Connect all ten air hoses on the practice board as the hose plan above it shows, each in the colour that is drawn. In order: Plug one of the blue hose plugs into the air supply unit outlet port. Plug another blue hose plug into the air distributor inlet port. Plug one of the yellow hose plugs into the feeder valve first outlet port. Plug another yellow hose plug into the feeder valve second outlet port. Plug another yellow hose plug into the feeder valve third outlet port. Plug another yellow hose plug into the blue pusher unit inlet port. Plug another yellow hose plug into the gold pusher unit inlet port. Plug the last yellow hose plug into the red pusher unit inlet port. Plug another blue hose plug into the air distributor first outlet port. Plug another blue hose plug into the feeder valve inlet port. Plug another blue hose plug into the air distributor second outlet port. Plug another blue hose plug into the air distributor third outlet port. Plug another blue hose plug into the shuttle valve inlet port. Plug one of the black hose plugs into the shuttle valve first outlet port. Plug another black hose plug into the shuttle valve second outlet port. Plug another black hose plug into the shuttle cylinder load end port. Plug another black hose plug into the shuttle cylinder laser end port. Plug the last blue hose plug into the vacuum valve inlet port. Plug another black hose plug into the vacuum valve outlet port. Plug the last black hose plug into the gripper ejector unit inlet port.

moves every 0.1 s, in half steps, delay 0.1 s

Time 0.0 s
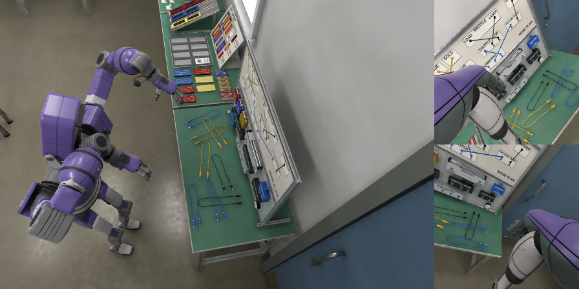C559 R440769373500600500599500484096t515488623i521606624m504606625r487607622e401714303 L467759459500600500401500516096t515512623i521394624m504394625r487393622e393750504

hold
Rm500498500
Ri498500500m500481499r500489501
Ri496500500m500456485r500458494
Ri495500500m502446462r502437467
Rm502461457r503451448
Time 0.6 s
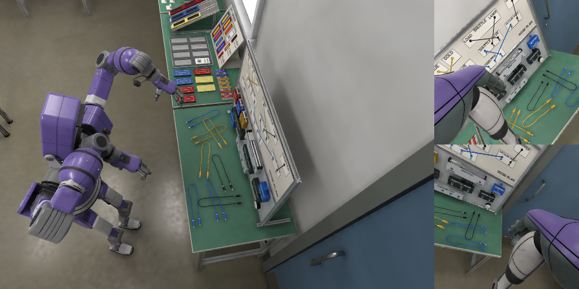C559 R440769373500600500599500484079t515488623i517606624m504559608r488560612e401714303 L467759459500600500401500516096t515512623i521394624m504394625r487393622e393750504

Ri498500500m502484471r502480459
Rr501497481
Rm500499494r500499493
Rm500500495r500500495
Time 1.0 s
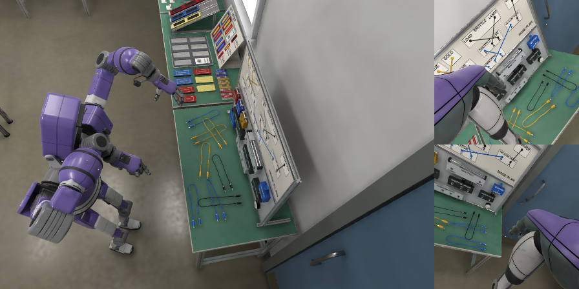C559 R440769373500600500599500484071t515488623i515605624m506543579r490539571e401714303 L467759459500600500401500516096t515512623i521394624m504394625r487393622e393750504

B501501501
B503504503
B506509506
B510513509
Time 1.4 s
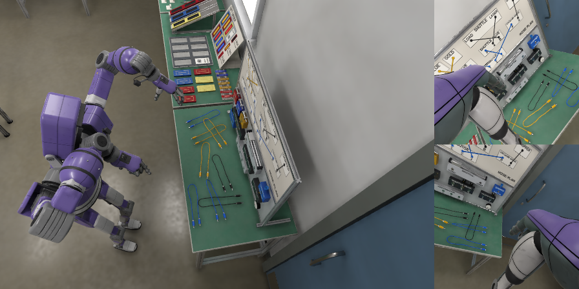C559 R442769375500600500599500485072t515488623i515606624m506544574r490540566e403714305 L468759461500600500401500515096t515512623i521394624m504394625r487393622e394750505

B513517512
B516521514
B519525517
B521528519
